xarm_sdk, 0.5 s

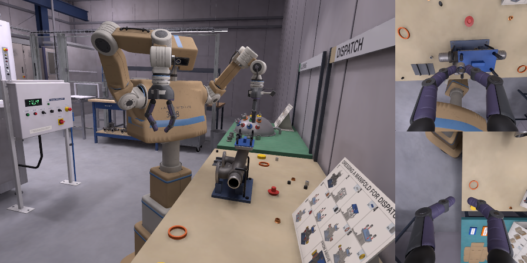R 376 -319 352, 0 0 -100, 86 51 0, 24, tips 0 -20 145, 0 20 146. L 412 183 347, 0 0 -100, 53 -85 0, 14, tips 0 15 146, 0 -15 147. Base. Camera 1052 -775 523, -71 66 -22, 67 74 4
right.set_servo_cartesian([375.6, -319.4, 352.4, 179.9, -0.1, 120.4])
right.set_gripper_position(160)
right.move_thumb(0.0, -20.2, 145.3)
right.move_index(0.0, 20.1, 146.3)
left.set_servo_cartesian([412.3, 182.8, 346.7, -179.9, 0.1, 32.1])
left.set_gripper_position(92)
left.move_thumb(0.0, 15.1, 146.0)
left.move_index(0.0, -15.2, 146.8)
base.move(0.0, 0.0, 0.0)

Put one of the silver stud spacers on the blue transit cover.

right.set_servo_cartesian([375.3, -319.8, 352.4, 179.9, -0.1, 120.4])
right.set_gripper_position(161)
right.move_thumb(0.0, -20.2, 145.4)
right.move_index(0.0, 20.4, 146.3)
left.set_servo_cartesian([412.8, 182.3, 333.9, -180.0, -0.4, 32.1])
left.set_gripper_position(2)
left.move_thumb(0.0, 8.9, 143.9)
left.move_index(0.0, -7.0, 143.4)
